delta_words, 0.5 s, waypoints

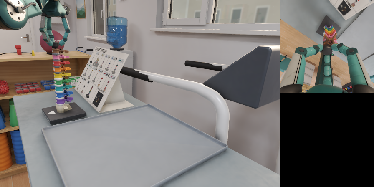R -333 54 779, -1 100 1, 68 1 -73, 29, tips 0 -23 153, 20 11 153, -20 12 153. Base. Camera 1231, 1 31 95, 100 -4 0

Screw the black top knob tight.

R right 0 cw 3 close 16t500505498i492496497m505497498 B500500500
